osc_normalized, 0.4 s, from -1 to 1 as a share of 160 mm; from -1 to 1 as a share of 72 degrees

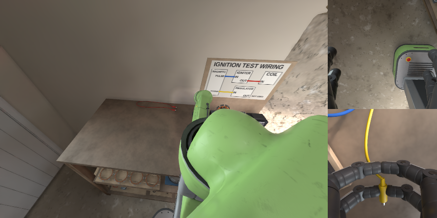R 233 -579 51, -13 -3 -99, -21 98 0, 0, tips 18 -6 129, 18 4 130, -18 11 128, -18 -10 128. L 430 365 -22, 0 0 -100, 0 -100 0, 126, tips 18 74 147, 18 -74 147, -18 -74 147, -18 74 147. Base. Head -48 42. Camera 89 -63 669, 50 -55 -67, -74 -67 0

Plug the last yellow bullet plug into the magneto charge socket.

[-0.466, -0.164, 0.041, -0.003, -0.004, -0.408, 1.00, 0.000, 0.000, 0.000, 0.000, 0.000, 0.000, 0.000, 0.000, 0.000, 0.000, 0.000, 0.000, 0.000, 0.000, 0.000, 0.000, 0.000, 0.000, -1.00, 0.000, 0.000, 0.000, 0.000, 0.000, 0.000, 0.000, 0.000, 0.000, 0.000, 0.000, 0.000, 0.000, 0.000, 0.000, 0.000, 0.000]
